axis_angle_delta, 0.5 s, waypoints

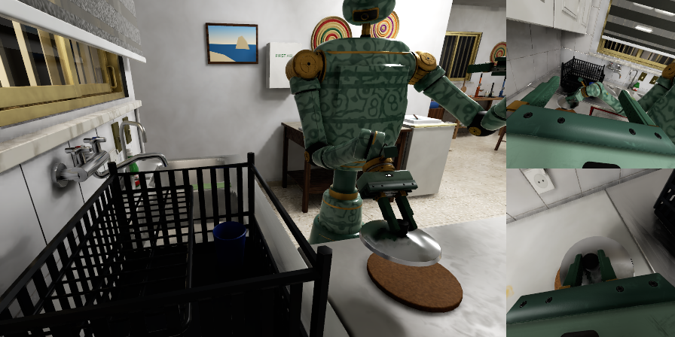R 562 -222 152, 78 -8 -63, -10 -99 0, 27. L 432 98 463, 14 -99 -7, -99 -14 1, 110. Camera 944 -621 442, -92 20 -33, 21 98 -1

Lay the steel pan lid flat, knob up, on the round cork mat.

right position: -0.2 5.3 -8.1; rotation: -0.03 -0.10 0.99 1.7; gripper: 1.7
left position: 0.0 0.0 0.0
